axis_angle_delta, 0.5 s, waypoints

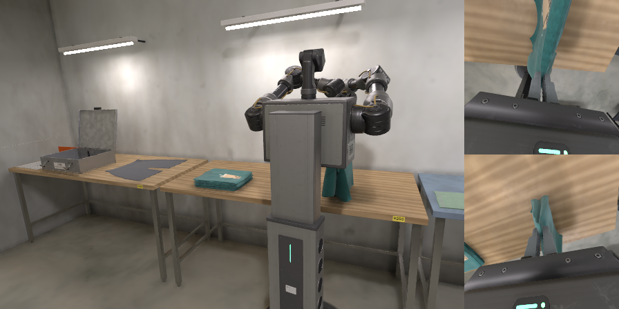R 604 -47 328, 0 0 -100, -3 -100 0, 8. L 386 -43 328, 0 0 -100, -3 -100 0, 6. Base. Camera -1199 -413 646, 82 53 -23, 54 -84 -6

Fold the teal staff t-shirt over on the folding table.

right position: -0.1 0.0 4.7; gripper: 0.4
left position: -0.1 0.0 4.7; gripper: 0.7
base: 0.0 0.0 0.0
